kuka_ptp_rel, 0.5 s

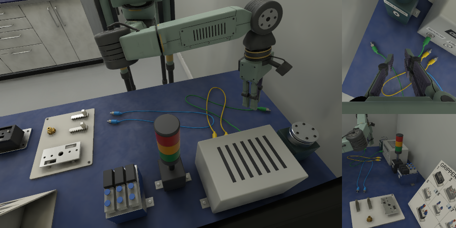R joints 21 106 -78 100 -83 89 52, 694 286 973, 23 13 -97, 49 -87 0, 26. Torso joints 619. Base. Camera 1018 -46 1394, -62 12 -77, 24 97 -4

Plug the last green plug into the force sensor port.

PTP_REL {A1 -3.55, A2 -4.60, A3 -0.95, A4 4.05, A5 -1.03, A6 -4.14, A7 -18.17}
